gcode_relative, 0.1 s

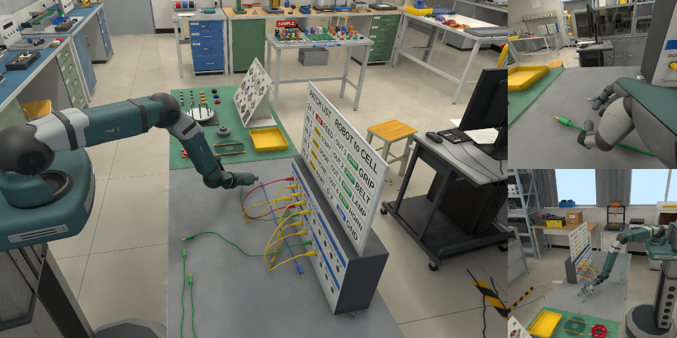R 662 337 33, 21 68 -70, 95 -30 0, 13, tips 17 27 107, 17 67 108, 7 43 74. Base. Camera 333 -722 889, 27 77 -58, 95 -32 1

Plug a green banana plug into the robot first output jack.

G91 G1 X1.5 Y10.9 Z-4.7 A-0.1 B0.0 C0.7 S10.3
M100 (thumb) 0.0 2.3 -1.1
M100 (index) 0.2 -2.8 -1.5
M100 (middle) 1.0 0.0 -1.1
